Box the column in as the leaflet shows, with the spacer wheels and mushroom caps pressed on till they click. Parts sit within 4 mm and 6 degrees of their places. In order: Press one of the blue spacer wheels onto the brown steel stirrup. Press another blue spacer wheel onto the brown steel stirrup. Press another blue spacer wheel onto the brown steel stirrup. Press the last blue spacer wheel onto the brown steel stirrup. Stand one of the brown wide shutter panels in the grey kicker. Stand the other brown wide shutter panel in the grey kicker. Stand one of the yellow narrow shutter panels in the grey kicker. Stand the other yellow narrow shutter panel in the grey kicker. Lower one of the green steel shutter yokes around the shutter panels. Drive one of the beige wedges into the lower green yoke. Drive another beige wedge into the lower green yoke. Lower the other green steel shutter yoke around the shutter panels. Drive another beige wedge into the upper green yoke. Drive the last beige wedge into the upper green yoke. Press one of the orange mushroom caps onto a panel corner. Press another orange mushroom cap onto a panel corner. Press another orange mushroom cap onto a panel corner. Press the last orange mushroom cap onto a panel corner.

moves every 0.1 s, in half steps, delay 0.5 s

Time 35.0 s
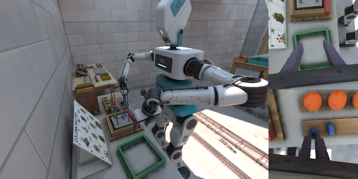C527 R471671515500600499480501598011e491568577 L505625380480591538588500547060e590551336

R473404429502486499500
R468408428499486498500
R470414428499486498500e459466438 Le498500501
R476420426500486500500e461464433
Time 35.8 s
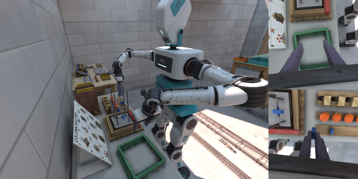C527 R463629494501600499467501594011e482555566 L505625380480591537588500547060e590551336

R533498401
R534504405
R521506417e494496424
R505504431
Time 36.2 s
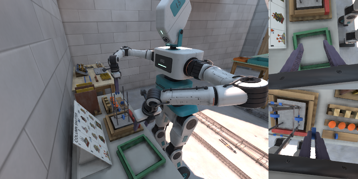C527 R462617475501600500461500592011e474549548 L505625380480591537588500547060e590551336

R479502450
R460502467
R451506480
R457510485
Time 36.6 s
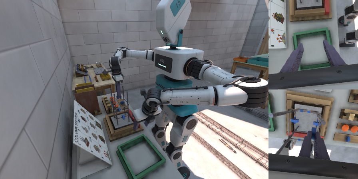C527 R468617454500600501461500592011e471548529 L505625380480591537588500547060e590551336

R474508492
R491502497
hold
hold
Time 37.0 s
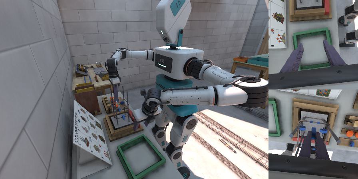C527 R461618446501600500461500592011e471549520 L505625380480591537588500547060e590551336

hold
R499506498
R497512499
R497518499500498500500
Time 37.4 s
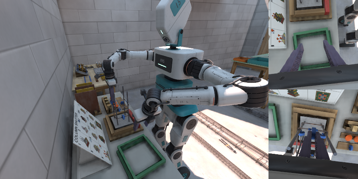C527 R458619445500600500461500592011e471550518 L505625380480591538588500547060e590551336

R497520499
R500520500
R500520500
R498518501
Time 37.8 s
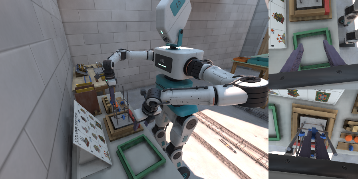C527 R457620445500600500461500592011e471551518 L505625380480590538588500547060e590551336

R497514499
R497514499
R497514497
hold
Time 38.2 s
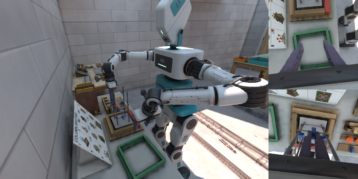C527 R457625445500600500460500592011e471553518 L505625380480591538588500547060e590551336

hold
hold
R497506499498500501515
R497504499
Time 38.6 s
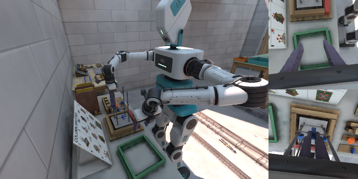C527 R457627444501600500460500592011e471555517 L505625380480591537588500547060e590550336

R497502499
hold
R497500499
hold
hold
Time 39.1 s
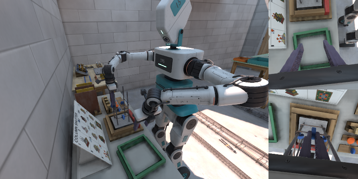C527 R457627444500600500460500592011e471555518 L505625380480590537588500547060e590551336

hold
R503474501e501478502
R510452505500502500500
R528458516
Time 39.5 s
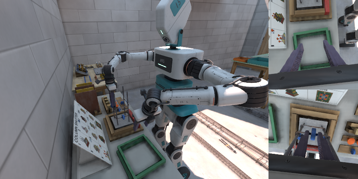C527 R457627444500600500460501592026e471555518 L505625380480590538588500547060e590551336

R546476525
R551484534
R545488542
R513494565
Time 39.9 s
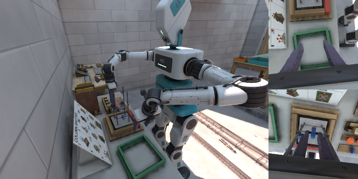C527 R458622445500600499461501592026e471551519 L505625380480590538588500547060e590551336

R478498587e506496582
R462502601
R462504609
R472514612502498499500
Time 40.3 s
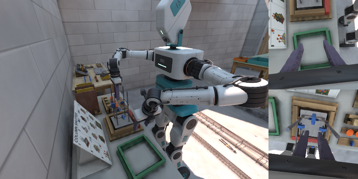C527 R468618452500600499461501592026e471549527 L505625380480590538588500547060e590551336

R481526609502498499510
R491546608502496499500
R501564605502494499500e548518588
R506572603502494499500
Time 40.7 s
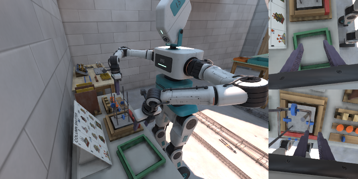C527 R462618473500600499461501592026e474549548 L505625380480590538588500547060e590550336

R510572600502494499500
R511576597500494500500
R509582592501496502500
R505586572501496502500
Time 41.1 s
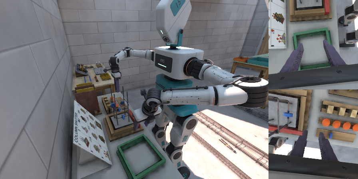C527 R460628498500600499458501591036e484554569 L505626380480590538588500547060e590551336

R502588550
R500576527e499512496
R501556508e491506490
R503530501
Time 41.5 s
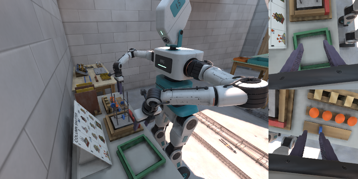C527 R463645519500600499454501589036e497559583 L505625380480590538588500547060e590551336

hold
hold
hold
hold
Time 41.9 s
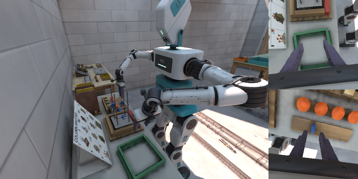C527 R463661526500600499453501588036e498562584 L505625380480590538588500547060e590550336

hold
R499500498
hold
R499500498
hold
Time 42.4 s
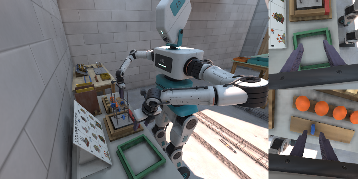C527 R463663526500600500453500588036e498563584 L505625380480591538588500547060e590550336

hold
R499526498
R501552497502498499500
R503552501
R501538504500500500464
R501520502
R498506501
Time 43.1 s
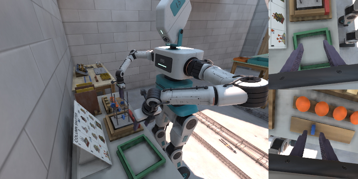C527 R463663526500600499453500588036e497563583 L505625380480590538588500547060e590550336

hold
R500500500
hold
hold
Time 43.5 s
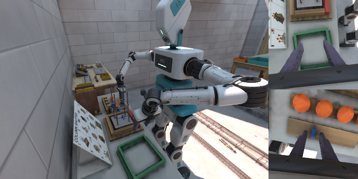C527 R464673526501600500453500588036e495566581 L505625380480591537588500547060e590550336

R499474498
R499442496
R498416488
R498402473
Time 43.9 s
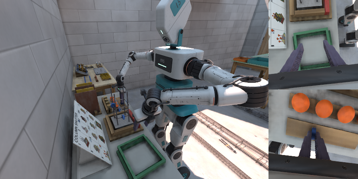C527 R463674526500600500453500588011e495566581 L505625380480590538588500547060e590550336

R496402449499504498500
R495410428499506498500e463478466
R493414414502506499500e450474449
R493414410502506499500e447476440
